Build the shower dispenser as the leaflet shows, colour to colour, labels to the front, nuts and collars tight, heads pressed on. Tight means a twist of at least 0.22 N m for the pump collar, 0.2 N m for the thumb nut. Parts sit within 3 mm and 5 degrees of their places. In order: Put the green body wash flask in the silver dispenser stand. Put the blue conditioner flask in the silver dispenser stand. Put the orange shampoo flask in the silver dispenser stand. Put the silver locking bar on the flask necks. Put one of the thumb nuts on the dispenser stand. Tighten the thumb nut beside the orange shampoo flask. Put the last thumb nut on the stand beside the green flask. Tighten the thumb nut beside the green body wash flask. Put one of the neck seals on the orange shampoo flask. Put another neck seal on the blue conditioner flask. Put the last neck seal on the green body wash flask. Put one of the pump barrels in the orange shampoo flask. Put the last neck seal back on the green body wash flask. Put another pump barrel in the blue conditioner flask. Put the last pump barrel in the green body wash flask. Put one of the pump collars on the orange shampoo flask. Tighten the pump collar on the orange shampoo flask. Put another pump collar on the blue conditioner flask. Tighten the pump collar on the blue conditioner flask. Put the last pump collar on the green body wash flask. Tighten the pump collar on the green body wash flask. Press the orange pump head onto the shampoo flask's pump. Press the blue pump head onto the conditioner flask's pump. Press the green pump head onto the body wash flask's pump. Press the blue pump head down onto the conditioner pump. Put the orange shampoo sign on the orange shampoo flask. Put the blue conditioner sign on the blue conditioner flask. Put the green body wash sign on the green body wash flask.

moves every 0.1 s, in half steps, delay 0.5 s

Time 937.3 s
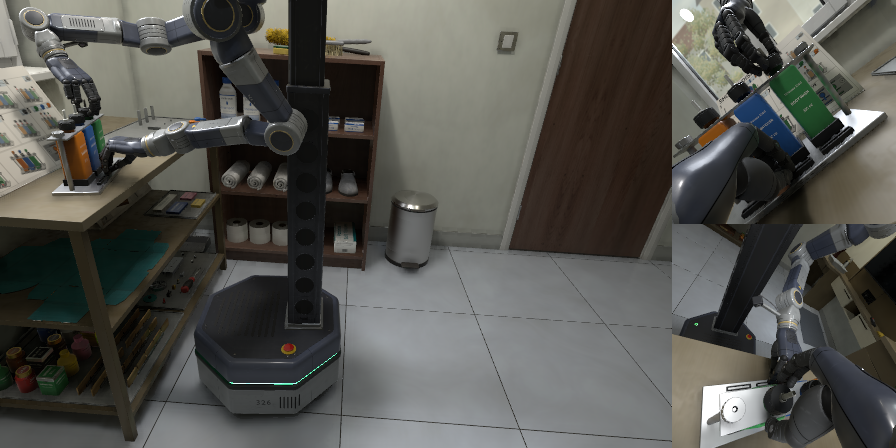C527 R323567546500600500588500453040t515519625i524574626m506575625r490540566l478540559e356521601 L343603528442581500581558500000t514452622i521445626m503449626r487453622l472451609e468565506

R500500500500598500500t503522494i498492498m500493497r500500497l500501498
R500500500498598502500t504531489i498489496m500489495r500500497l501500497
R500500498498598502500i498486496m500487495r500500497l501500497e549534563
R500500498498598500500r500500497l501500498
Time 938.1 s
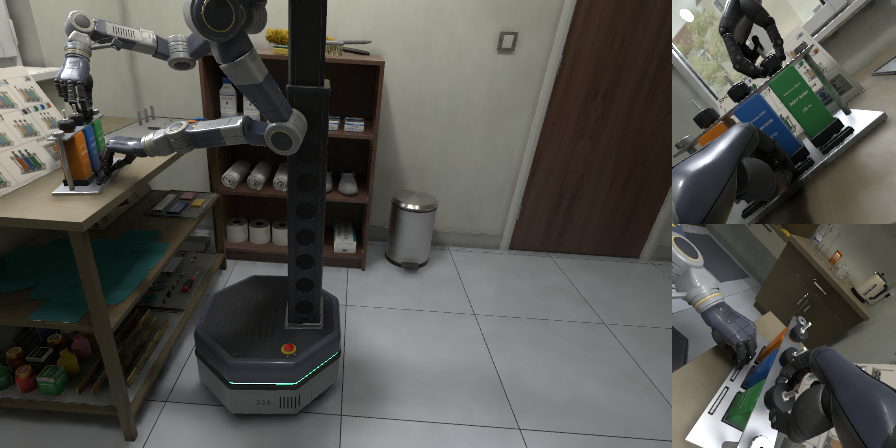C527 R323567546499600501495501400027t515528623i524570625m506570625r490540563l479539557e370535628 L343603528442581500581558500000t514452622i521445626m503449626r487453622l472451609e468565506

R496500498500598500500t503520493i498489497r500501497l500501498
R496500498500600500500t502519494m500491497e472504443
R496500498500600502500i498490497l500501499
R496500500502598502500t502521493i498489497r499501499l500501499
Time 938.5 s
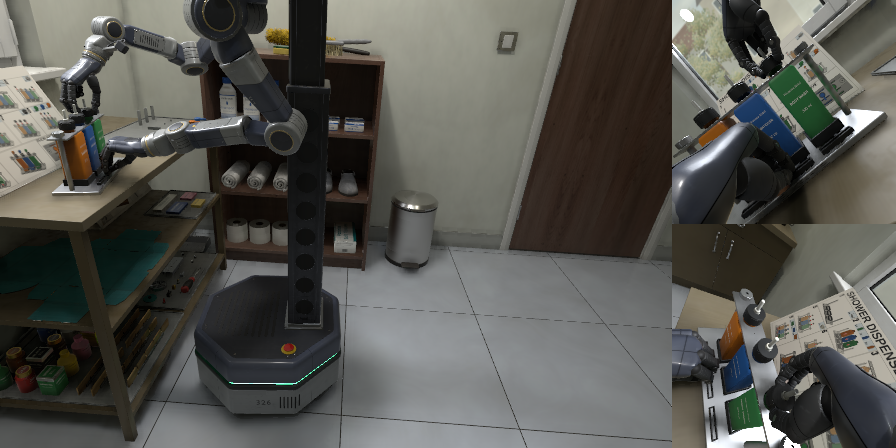C527 R323567546500600500430500429027t515528624i524570625m506570625r490540560l479539554e375539631 L343603528442581500581558500000t514452622i521445626m503449626r487453622l472451609e468565506

R496500502502594500500t502522493m500491497e469496415
R496500502502562500500t502523492r499501499l500501499
R496500502502524500500t502524492i498489497m500490497r500501499
R496500504502506500500r500502499
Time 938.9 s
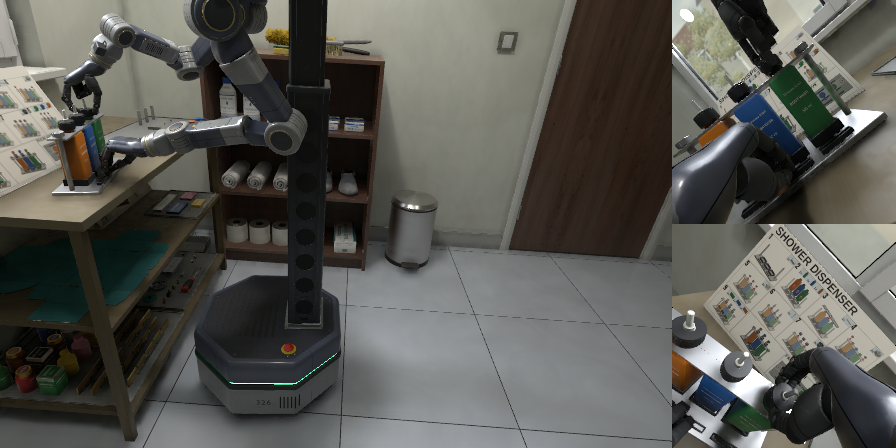C527 R323567546500600499400500495027t516527624i524569625m506569624r491541557l479540552e370541620 L343603528442581500581558500000t514452622i521445626m503449626r487453622l472451609e468565506

hold
Rt502520494i498491498m500492497r500501500
R496500502502498500500t501508498i499496499m500497499r500499500
R496500502502490500500t500499500i500501500m500501500
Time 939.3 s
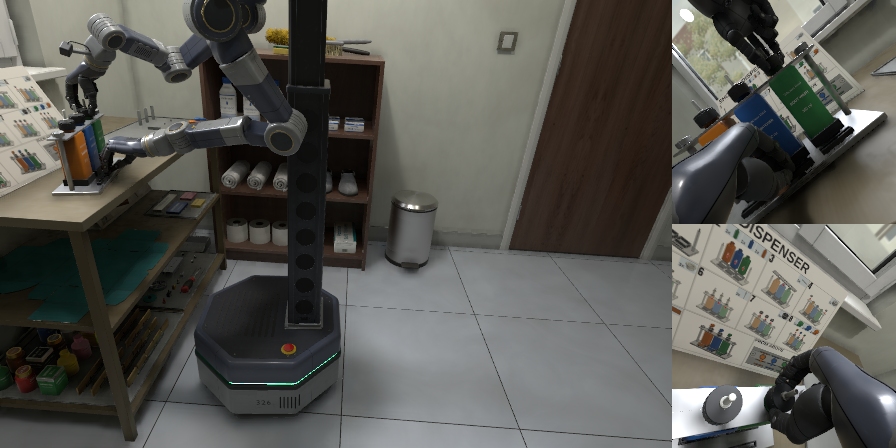C527 R323567546499600499408500539027t515527624i524569625m506569624r490542556l478542551e366541608 L343603528442581501581558500000t514452622i521445626m503449626r487453622l472451609e468565506

R496500504502456498500t500498500i500502500m500502500
R498500502502420498500t500498500i500504500m500504500e522498576
R500502502500404500500t499498500i500505500m500505500
R500502502500400500500t499493500i500506500m500506500r500498503l500499501
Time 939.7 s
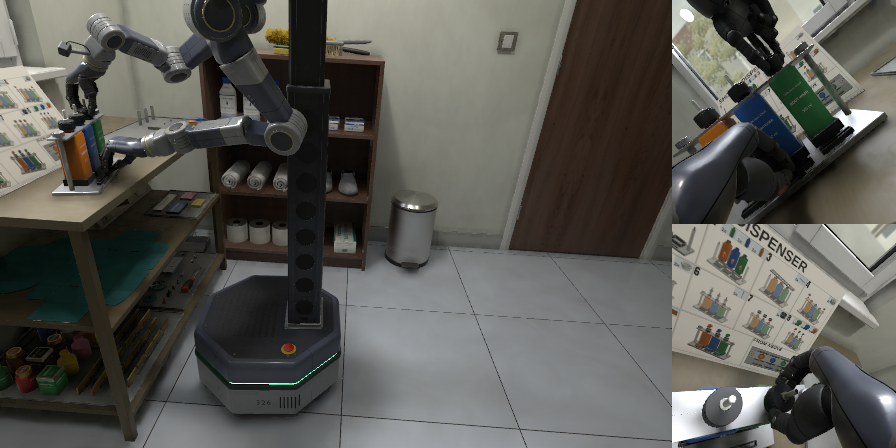C527 R323567546499600500408499539028t515526624i524569625m506569625r490543556l478542551e366541607 L343603528442581501581558500000t514452622i521445626m503449626r487453622l472451609e468565506

R500502500502398498500t499492500r500498506l501498505e527488570
R500500500500398498500t499494500r500499505l500499504
R500500500500402500500t500498500r500500503l500499503
R498498500498404500500r500500502l501498503
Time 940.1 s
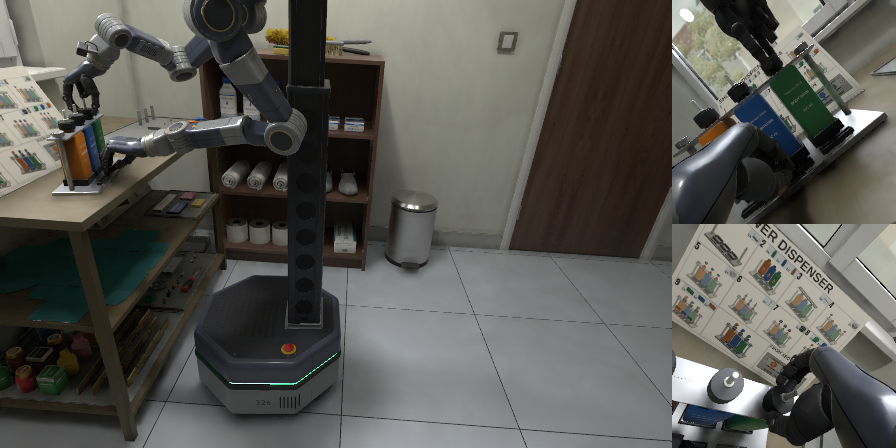C527 R322567546499600500400499491036t516522624i524573625m506573625r490542556l478542551e370541620 L343603528442581501581558500000t514452622i521445626m503449626r487453622l472451609e468565506

R498498500498402498500r500500502l501498503
R498498498498400498500r500500502
R500498498498400500500r500500502l500500502
R500500498500402500500r500500502
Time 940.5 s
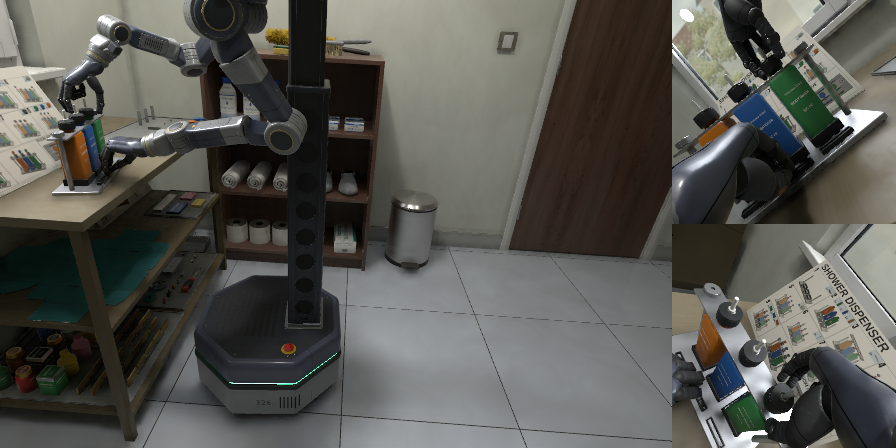C527 R323568546500600501434501425047t515515624i524577625m506577625r490541561l478540555e374538632 L343603528442581500581558500000t514452622i521445626m503449626r487453622l472451609e468565506

R500500496500402500500r500500502e449458433
R500500496500400498500l500501501
R498498498500400500500
R500498496500404500500
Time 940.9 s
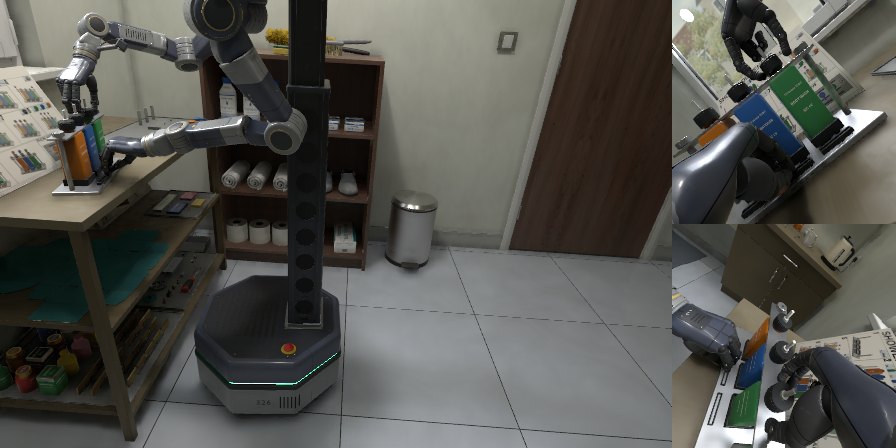C527 R323568547500600501503501400047t515516624i524577625m506577625r490540564l479538558e369533627 L343603528442581500581558500000t514452622i521445626m503449626r487453622l472451609e468565506

R500498498500436500500
R500500498502476500500
R500500502
hold
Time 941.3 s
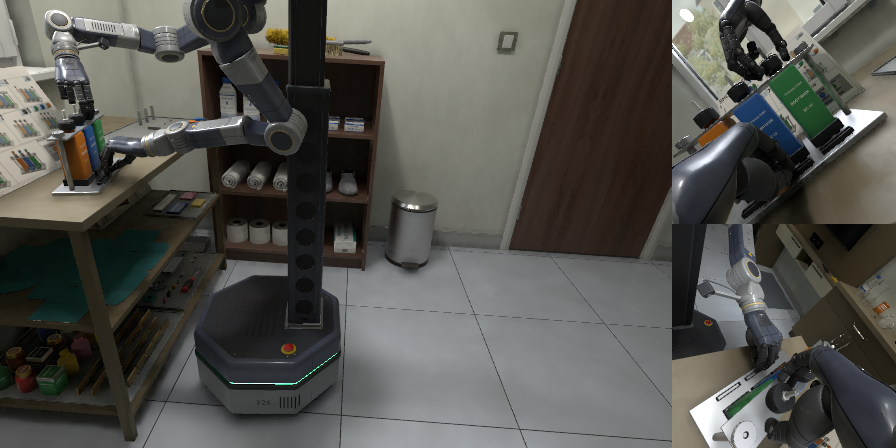C527 R323567546500600500571500429047t515516624i524577625m506577625r490540566l478539559e359524610 L343603528442581500581558500000t514452622i521445626m503449626r487453622l472451609e468565506

R500500500500500500500
hold
Rt500507500i500494500m501494500
R502500498500502502500t500503500i500498500m501498500e499496506
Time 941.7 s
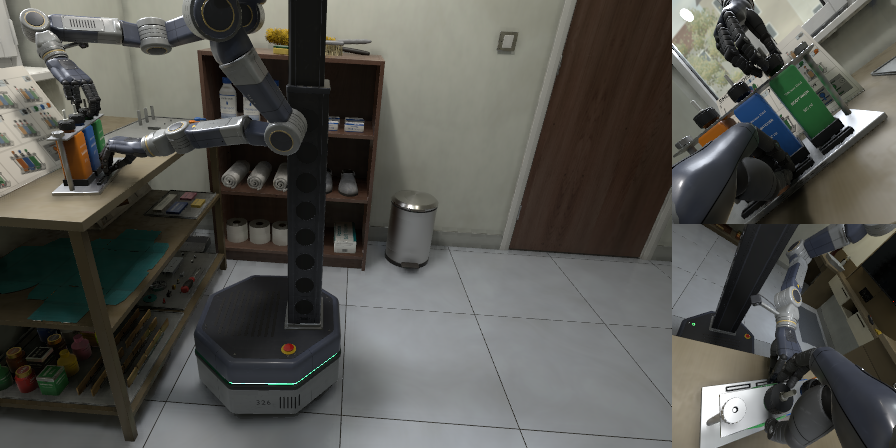C527 R323567546500600500588500452047t515516624i524577625m506577625r490540566l478539560e356520601 L343603528442581501581558500000t514452622i521445626m503449626r487453622l472451609e468565506

R502500498500506502500t501512499i500495500m500496500r500500499l501500499e499498510
R500500500500512500500t500504500i500496500m500496500r500500501l501500500e501502514
R500502498500530500500
R500502498500562500500t499497501i500496501m500496501r500500501
